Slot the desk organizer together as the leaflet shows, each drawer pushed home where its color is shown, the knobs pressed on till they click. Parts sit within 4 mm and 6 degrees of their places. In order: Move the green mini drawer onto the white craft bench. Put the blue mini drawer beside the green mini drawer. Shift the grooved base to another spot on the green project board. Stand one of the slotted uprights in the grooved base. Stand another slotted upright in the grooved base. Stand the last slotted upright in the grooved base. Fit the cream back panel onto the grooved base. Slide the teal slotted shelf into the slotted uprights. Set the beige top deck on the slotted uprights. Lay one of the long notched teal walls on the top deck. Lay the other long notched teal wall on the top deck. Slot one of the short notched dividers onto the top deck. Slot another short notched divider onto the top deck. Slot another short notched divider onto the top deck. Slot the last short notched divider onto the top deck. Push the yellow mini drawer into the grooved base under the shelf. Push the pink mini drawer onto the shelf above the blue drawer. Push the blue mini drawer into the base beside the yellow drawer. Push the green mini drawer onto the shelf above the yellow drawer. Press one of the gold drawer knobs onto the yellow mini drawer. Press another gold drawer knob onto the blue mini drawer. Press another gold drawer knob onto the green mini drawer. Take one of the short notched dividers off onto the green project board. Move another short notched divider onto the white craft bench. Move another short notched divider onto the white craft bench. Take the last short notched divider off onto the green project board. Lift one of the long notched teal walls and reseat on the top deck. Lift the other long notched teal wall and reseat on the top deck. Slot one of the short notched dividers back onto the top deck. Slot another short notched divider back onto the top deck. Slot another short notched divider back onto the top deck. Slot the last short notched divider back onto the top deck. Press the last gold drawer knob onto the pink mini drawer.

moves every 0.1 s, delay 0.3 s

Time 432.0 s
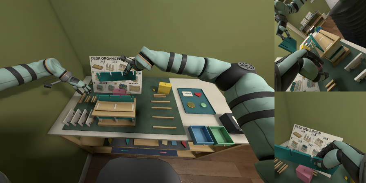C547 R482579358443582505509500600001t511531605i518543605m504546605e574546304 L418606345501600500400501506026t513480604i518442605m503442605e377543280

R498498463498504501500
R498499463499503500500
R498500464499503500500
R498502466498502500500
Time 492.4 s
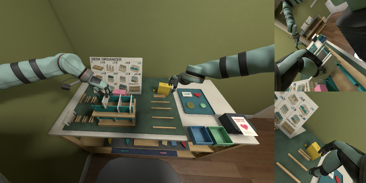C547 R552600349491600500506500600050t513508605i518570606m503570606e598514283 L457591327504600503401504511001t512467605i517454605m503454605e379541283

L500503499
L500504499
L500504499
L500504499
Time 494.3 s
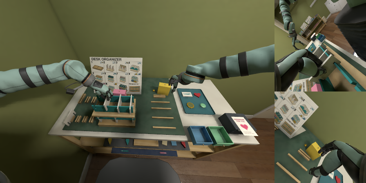C547 R551600349491600500506500600050t513508605i518570606m503570606e598514283 L458597327504600503401504511001t512467605i517454605m503454605e379544284

L500501499
L500502499
L500503499
L500503499
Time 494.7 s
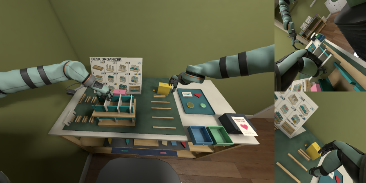C547 R551600349491600500506500600050t513508605i518570606m503570606e598514283 L458598327504600503401504511001t512467605i517454605m503454605e379544284

L500503499
L500503499
L500503499
L500503499
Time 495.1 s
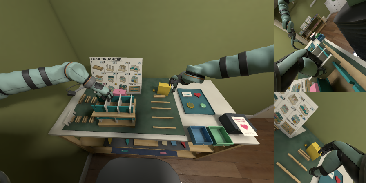C547 R551600349491600500506500600050t513508605i518570606m503570606e598514283 L458600327504600503401504511001t512467605i517454605m503454605e379545284

L500503499
L500503499
L501503498
L501502498
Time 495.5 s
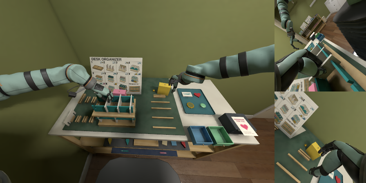C547 R551600349491600500506500600050t513508605i518570606m503570606e598514283 L457602328504600503401504511001t512467605i517454605m503454605e379546284

L500501499
L500501499
hold
L501500499
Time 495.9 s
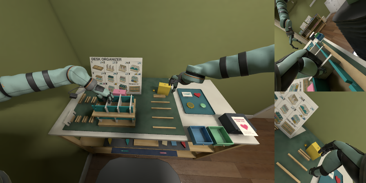C547 R551600349491600500506500600050t513508605i518570606m503570606e598514283 L457604327504600503401504511001t512467605i517454605m503454605e379547284

L500501499
hold
L501498499
hold
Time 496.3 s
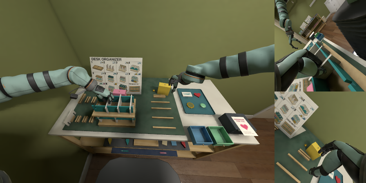C547 R551600349491600501506500600050t513508605i518570606m503570606e598514283 L458604328504600503401504511001t512467605i517454605m503454605e379547284

L500499499
hold
hold
hold
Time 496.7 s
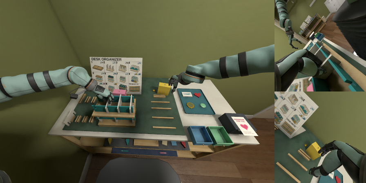C547 R551600349491600500506500600050t513508605i518570606m503570606e598514283 L458604327504600503401504511001t512467605i517454605m503454605e379547284

Lt500490497i500506498m501504498
Lt500498500i500501500m500501500
Lt500501500i500499500m500499500
Lt500501500i500499500m500498500
Lt500501500i500498500m500498500
Lt500502500i500497500m500497500
Lt500507499i500493500m500494500
Lt501510499i500490500m500491500
Li501493500
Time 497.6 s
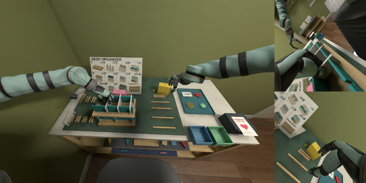C547 R551600349491600500506500600050t513508605i518570606m503570606e598514283 L457604327504600503401504511005t512470605i517452605m503452605e379547284

hold
Lt500502500
hold
hold
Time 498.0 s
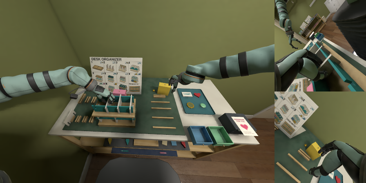C547 R551600349491600500506500600050t513508605i518570606m503570606e598514283 L457604327504600503401504511022t513478604i517443605m503444605e379547284

hold
L500496499
L500493498
L500488498500501501500
L499483499500503501500
L497479499500506500500
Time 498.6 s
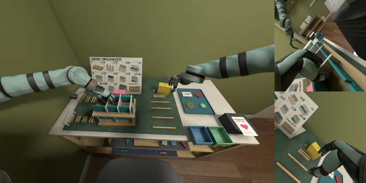C547 R551600349491600500506500600050t513508605i518570606m503570606e598514283 L457604327504600503401504511025t513480604i518442605m503442605e379547284

L495478499500510500500
L492482499500514500500
L489486498499517500500
L487491498499518501500
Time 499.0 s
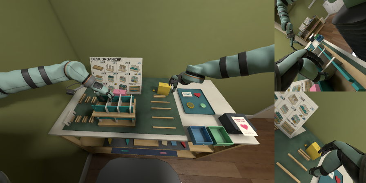C547 R551600349491600500506500600050t513508605i518570606m503570606e598514283 L457598327503600503401503516025t513480604i518442605m503442605e379544284

L487494497500519501500
L486497497500519502500
L485498497500518502500
L485498497500518502500
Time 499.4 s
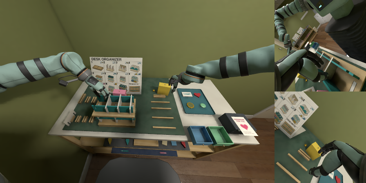C547 R551600349491600500506500600050t513508605i518570606m503570606e598514283 L452592327504600501408503539025t513480604i518442605m503442605e380542285

L485499497500519502500
L485498496500519501500
L486498496500519501500
L486498496500518502500
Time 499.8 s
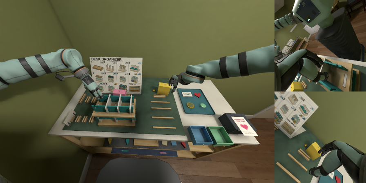C547 R551600349491600500506500600050t513508605i518570606m503570606e598514283 L445591326502600501422501563025t513480604i518442605m503442605e382541287

L486499496500518502500
L486500497500519502500
L485501498500519501500
L485501498500519501500
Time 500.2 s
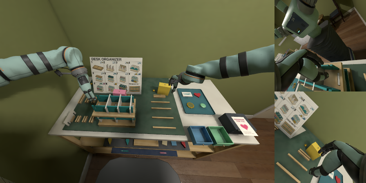C547 R551600349491600500506500600050t513508605i518570606m503570606e598514283 L438591325501600500443501582025t513480604i518442605m503442605e384539288

L485501498500519501500
L485501498500518501500
L485501498501518501500
L485501498501519500500
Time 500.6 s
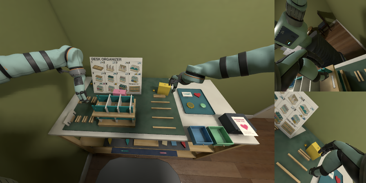C547 R551600349491600500506500600050t513508605i518570606m503570606e598514283 L432592324501600500470500595025t513480604i518442605m503442605e386536290

L487500498500517500500
L493499498500510501500
L498499498500504501500
hold
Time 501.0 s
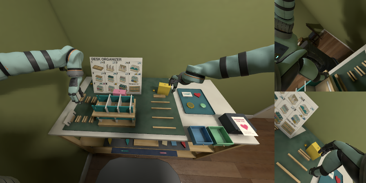C547 R551600349491600500506500600050t513508605i518570606m503570606e598514283 L425593324501600501498499600025t513480604i518442605m503442605e387533290

hold
L494500498500508500500
L487501498500516500500
L485501498500518500500
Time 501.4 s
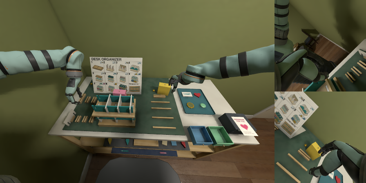C547 R551600349491600500506500600050t513508605i518570606m503570606e598514283 L423593324500600500507500600025t513480604i518442605m503442605e387531290

L486501497500518500500
L486502497500519500500
L485503498500519501500
L485504498501518501500
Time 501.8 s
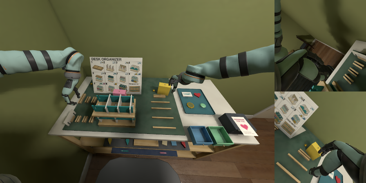C547 R551600349491600500506500600050t513508605i518570606m503570606e598514283 L418594324500600500526500597025t513480604i518442605m503442605e387529289

L485506499501518500500
L484507499500519500500
L484507499500519500500
L484507499500518500500
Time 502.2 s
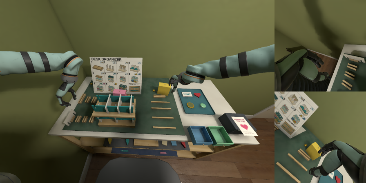C547 R551600349491600500506500600050t513508605i518570606m503570606e598514283 L412595323500600500549500587025t513480604i518442605m503442605e386527287

L484507499500518501500
L484507500500518501500
L483507499500518500500
L483507498501519500500
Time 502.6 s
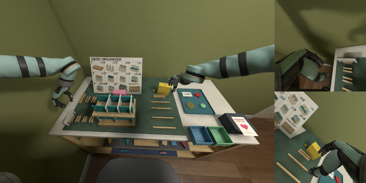C547 R551600349491600500506500600050t513508605i518570606m503570606e598514283 L404600324501600500574500567025t513480604i518442605m503442605e384526285

L484508498501519500500e491505488
L484510499500518500500e491507489
L484513500500518500500
L484516500501519500500
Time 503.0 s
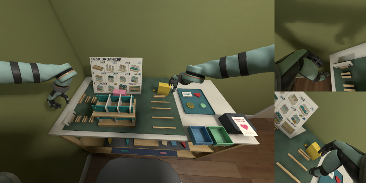C547 R551600349491600500506500600050t513508605i518570606m503570606e598514283 L396604324500600500590500544025t513480604i518442605m503442605e381526280

L484523499501518500500
L485528500501516500500
L487532500500514500500
L491532500500510500500
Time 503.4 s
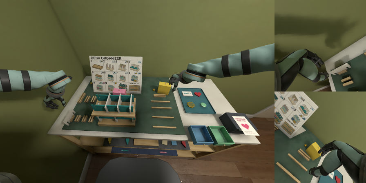C547 R551598349491600500506500600050t513508605i518570606m503570606e599513282 L389609324501600500599499516025t513480604i518442605m503442605e377527275

L495530501501506500500
L498523500
L500514499
L501506499
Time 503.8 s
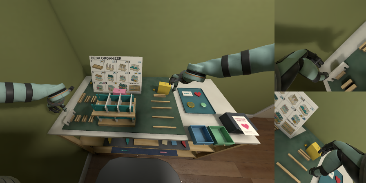C547 R552598349491600501506500600050t513508605i518570606m503570606e599513282 L383621325501600499600499497025t513480604i518442605m503442605e375533275

hold
hold
hold
hold
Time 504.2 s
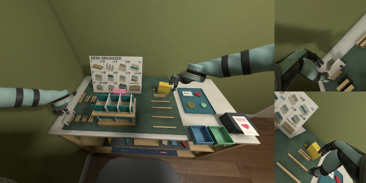C547 R551598349491600500506500600050t513508605i518570606m503570606e599513282 L382631325501600500600499493025t513480604i518442605m503442605e376537277

L500501500
L500505501
L500508501
L500509501
L500509500
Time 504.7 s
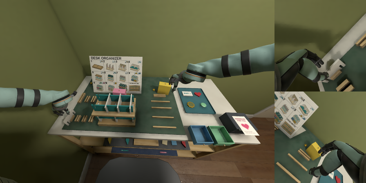C547 R551598349491600500506500600050t513508605i518570606m503570606e599513282 L382631325501600500600499493025t513480604i518442605m503442605e376537278

L500509499
L501508499
L501506499
hold
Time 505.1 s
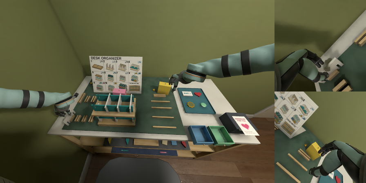C547 R551598349491600500506500600050t513508605i518570606m503570606e599513282 L382636326501600500600499493025t513480604i518442605m503442605e377540280

L501499499
Lt500497500i500503500m500503500
Lt500495500i500505500m500506500
Lt500495500i500505500
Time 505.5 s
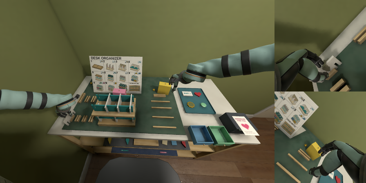C547 R551598349491600500506500600050t513508605i518570606m503570606e599513282 L382639326501600500600499493025t513480604i518442605m503442605e377542281

Lt500496500i500505500m500506500
Lt500496500i500505500m500506500
Lt500496500i500505500m500506500
Lt500496500i500505500m500506500
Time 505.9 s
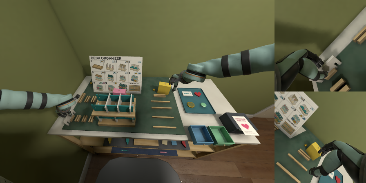C547 R551598349491600500506500600050t513508605i518570606m503570606e599513282 L382639326501600500600499493017t513476604i518446605m503447606e377542281

Lt500496500i500505500m500506500
Lt500496500i500506500
Lt500497499i500502499m500502499
Lt501492497i499504497m501503497
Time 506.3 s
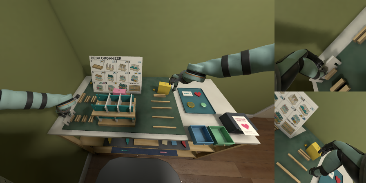C547 R551598349491600500506500600050t513508605i518570606m503570606e599513282 L382639326501600500600499493005t513471605i518453606m503454606e377542281

Lt501486495i499506496m501505497
Lt501485495i499507497
Lm500506497
Lt501487495i500508497
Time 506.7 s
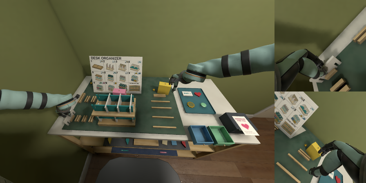C547 R551598349491600500506500600050t513508605i518570606m503570606e599513282 L382639326501600500600499493002t513470604i518455605m504455606e377542281

hold
hold
L500496499
L500494499
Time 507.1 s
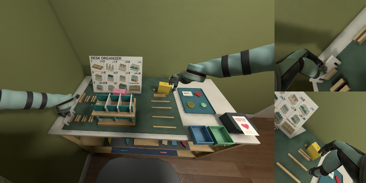C547 R551598349491600500506500600050t513508605i518570606m503570606e599513282 L382639326501600500600499493001t513469604i517455605m503455606e377542281

L501490499
L502487499
L505482499
L510478499
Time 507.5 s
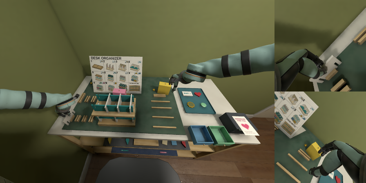C547 R551598349491600500506500600050t513508605i518570606m503570606e599513282 L382637326501600500600499493001t513469604i518455605m503455606e377542280

L516475499
L522472499
L526469499
L528468498
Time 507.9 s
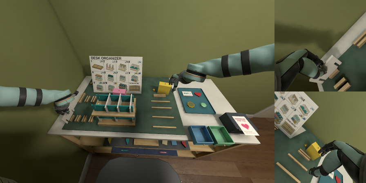C547 R551598349491600500506500600050t513508605i518570606m503570606e599513282 L385630326501600500600499493001t513469604i518455605m503455606e376538279

L530467498
L531467498
L530467499e514482510
L529467500e514482510
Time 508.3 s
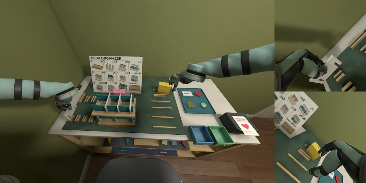C547 R551598349491600500506500600050t513508605i518570606m503570606e599513282 L396617325501600500600499493001t513469604i518455605m503455606e378532279

L528466500
L526464500
L526464501
L526465502
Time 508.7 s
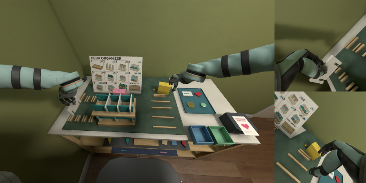C547 R551599349491600500506500600050t513508605i518570606m503570606e598513282 L409603325501600500600499493001t513469604i518455605m503455606e382524282

L528470503
L531476505
L533485504
L532493503
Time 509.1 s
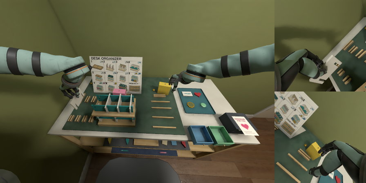C547 R551599349491600500506500600050t513508605i518570606m503570606e598513282 L421588326501600500600499493001t513469604i518455605m503455606e388517284

L526500502
L519505501
L512508499
L507508499
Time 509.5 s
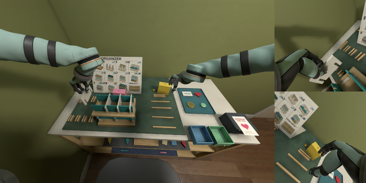C547 R551599349491600500506500600050t513508605i518570606m503570606e598513282 L434583328500600500600500493001t513469604i518455605m503455606e398513290

L504506499
L502503499
L501501499
hold
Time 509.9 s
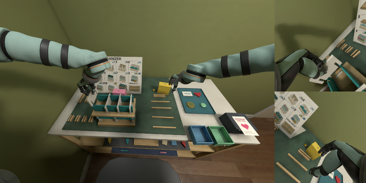C547 R551599349491600500506500600050t513508605i518570606m503570606e598513282 L440587328500600500600500493001t513469604i518455605m503455606e403515295

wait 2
L500499499500500501500
L500499499500501502500
L501500499500502503500
L501500500500502503500
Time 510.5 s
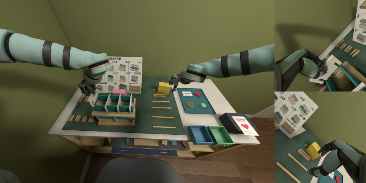C547 R551599349491600500506500600050t513508605i518570606m503570606e598513282 L440588328501600500600499493001t513469604i518455605m503455606e403516296

L501501500500501503500
L500503499
L500504498
L500504498
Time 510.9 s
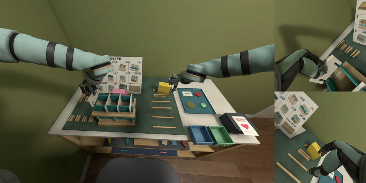C547 R551599349491600500506500600050t513508605i518570606m503570606e598513282 L440588328497600500600503491001t513469604i518455605m503455606e406515297

L500504499
L499504499
L500504499
L500505499
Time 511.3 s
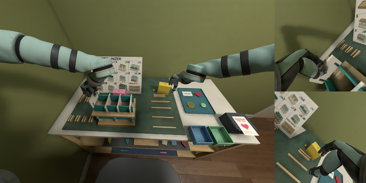C547 R551599349491600500506500600050t513508605i518570606m503570606e598513282 L440590328495600500599505491001t513469604i518455605m503455606e407516298

L500505499
L500504499
L500504499
hold
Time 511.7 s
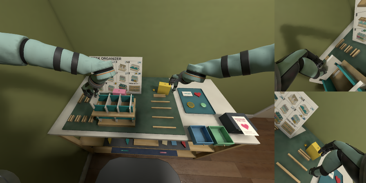C547 R551599349491600500506500600050t513508605i518570606m503570606e598513282 L440593328495600500599505491001t513469604i518455605m503455606e407518299

hold
hold
L499499499500501500500
hold
